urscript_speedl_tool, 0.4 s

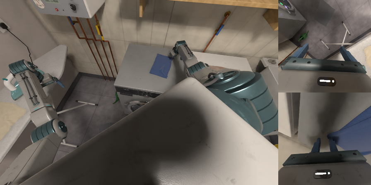R 347 720 820, 9 89 45, -89 27 -37, 28. L -575 596 353, 0 100 0, -83 0 -56, 110. Camera 744, 0 87 49, 100 0 0

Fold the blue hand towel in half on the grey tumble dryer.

speedl(in_tool([-0.001, -0.034, -0.037, 0.00, 0.04, 0.11]), a=5) # right
rq_move(190) # right
speedl(in_tool([0.000, 0.000, 0.000, 0.00, 0.00, 0.00]), a=5) # left
rq_move(0) # left
